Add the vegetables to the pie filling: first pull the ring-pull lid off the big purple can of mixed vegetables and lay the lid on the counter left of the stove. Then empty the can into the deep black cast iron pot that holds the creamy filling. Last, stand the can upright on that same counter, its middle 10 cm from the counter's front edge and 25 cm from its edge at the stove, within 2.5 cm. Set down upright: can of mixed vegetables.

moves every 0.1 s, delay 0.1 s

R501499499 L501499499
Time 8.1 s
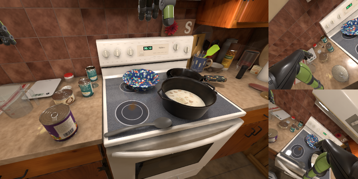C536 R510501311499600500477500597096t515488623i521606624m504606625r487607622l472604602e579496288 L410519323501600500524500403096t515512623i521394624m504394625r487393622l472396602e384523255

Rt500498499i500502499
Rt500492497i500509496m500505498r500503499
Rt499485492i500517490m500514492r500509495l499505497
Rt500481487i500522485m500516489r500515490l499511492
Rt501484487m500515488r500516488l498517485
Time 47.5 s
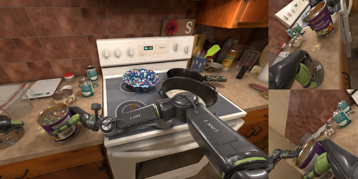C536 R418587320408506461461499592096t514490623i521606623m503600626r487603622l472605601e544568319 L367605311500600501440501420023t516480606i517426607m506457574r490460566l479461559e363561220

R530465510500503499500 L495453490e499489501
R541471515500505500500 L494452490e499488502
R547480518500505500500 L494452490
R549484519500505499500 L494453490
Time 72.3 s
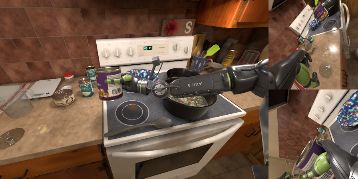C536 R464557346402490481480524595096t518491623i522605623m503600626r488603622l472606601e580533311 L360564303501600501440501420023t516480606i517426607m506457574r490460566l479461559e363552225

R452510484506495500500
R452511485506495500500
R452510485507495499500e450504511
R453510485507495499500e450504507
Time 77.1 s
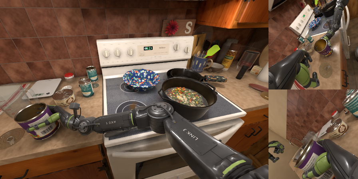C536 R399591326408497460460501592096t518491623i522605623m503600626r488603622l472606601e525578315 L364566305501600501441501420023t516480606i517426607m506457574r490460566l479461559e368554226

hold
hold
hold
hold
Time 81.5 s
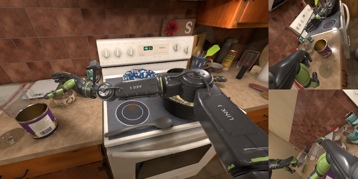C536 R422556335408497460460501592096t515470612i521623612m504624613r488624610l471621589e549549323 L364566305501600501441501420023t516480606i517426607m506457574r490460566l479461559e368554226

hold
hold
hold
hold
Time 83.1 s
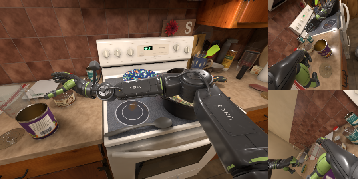C536 R422556335408497460460501592096t515470612i521623612m504624613r488624610l471621589e549549323 L364566305501600501441501420023t516480606i517426607m506457574r490460566l479461559e368554226

hold
hold
hold
hold
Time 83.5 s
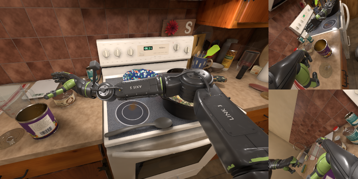C536 R422556335408497460460501592096t515470612i521623612m504624613r488624610l471621589e549549323 L364566305501600501441501420023t516480606i517426607m506457574r490460566l479461559e368554226

hold
hold
hold
hold
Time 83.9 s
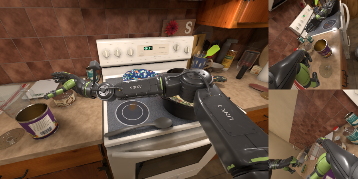C536 R422556335408497460460501592096t515470612i521623612m504624613r488624610l471621589e549549323 L364566305501600501441501420023t516480606i517426607m506457574r490460566l479461559e368554226

hold
hold
hold
hold
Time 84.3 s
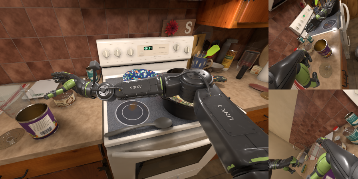C536 R422556335408497460460501592096t515470612i521623612m504624613r488624610l471621589e549549323 L364566305501600501441501420023t516480606i517426607m506457574r490460566l479461559e368554226

hold
hold
hold
hold
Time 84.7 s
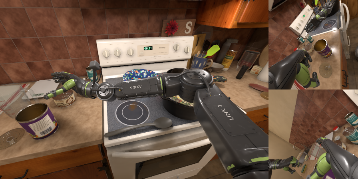C536 R422556335408497460460501592096t515470612i521623612m504624613r488624610l471621589e549549323 L364566305501600501441501420023t516480606i517426607m506457574r490460566l479461559e368554226

hold
hold
hold
hold
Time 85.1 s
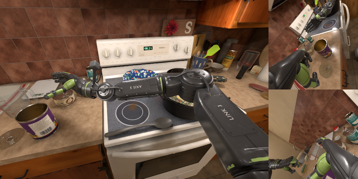C536 R422556335408497460460501592096t515470612i521623612m504624613r488624610l471621589e549549323 L364566305501600501441501420023t516480606i517426607m506457574r490460566l479461559e368554226

hold
hold
hold
hold
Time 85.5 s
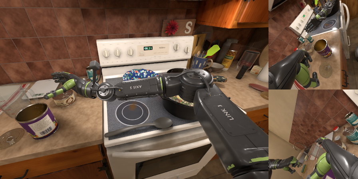C536 R422556335408497460460501592096t515470612i521623612m504624613r488624610l471621589e549549323 L364566305501600501441501420023t516480606i517426607m506457574r490460566l479461559e368554226

hold
hold
hold
hold
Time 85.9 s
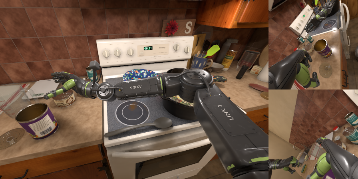C536 R422556335408497460460501592096t515470612i521623612m504624613r488624610l471621589e549549323 L364566305501600501441501420023t516480606i517426607m506457574r490460566l479461559e368554226

hold
hold
hold
hold
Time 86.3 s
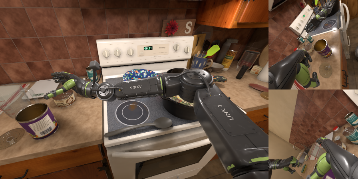C536 R422556335408497460460501592096t515470612i521623612m504624613r488624610l471621589e549549323 L364566305501600501441501420023t516480606i517426607m506457574r490460566l479461559e368554226

hold
hold
hold
hold
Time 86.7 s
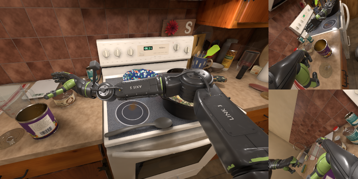C536 R422556335408497460460501592096t515470612i521623612m504624613r488624610l471621589e549549323 L364566305501600501441501420023t516480606i517426607m506457574r490460566l479461559e368554226

hold
hold
hold
hold
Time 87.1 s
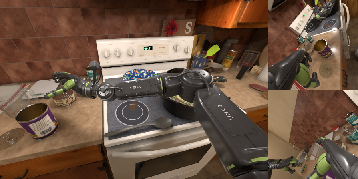C536 R422556335408497460460501592096t515470612i521623612m504624613r488624610l471621589e549549323 L364566305501600501441501420023t516480606i517426607m506457574r490460566l479461559e368554226

hold
hold
hold
hold
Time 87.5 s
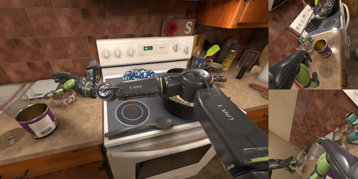C536 R422556335408497460460501592096t515470612i521623612m504624613r488624610l471621589e549549323 L364566305501600501441501420023t516480606i517426607m506457574r490460566l479461559e368554226

hold
hold
hold
hold
